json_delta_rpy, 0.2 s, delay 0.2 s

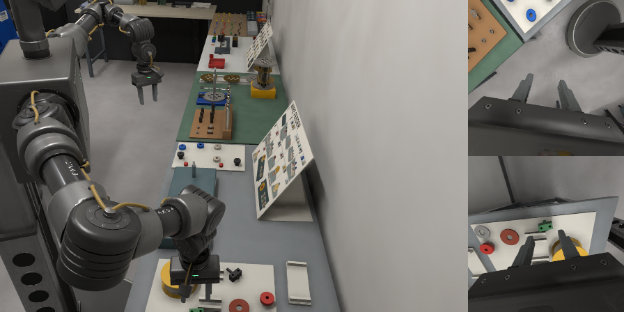R 335 -491 940, 0 1 -100, -97 24 0, 48. L 359 400 1064, 0 0 -100, -94 -34 0, 50. Camera 212 -1031 1705, 30 78 -54, 94 -33 4

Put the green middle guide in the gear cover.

{"right": {"position": {"x": 0.5, "y": 0.0, "z": -12.2}}, "left": {"position": {"x": 0.1, "y": 0.0, "z": 0.0}}}
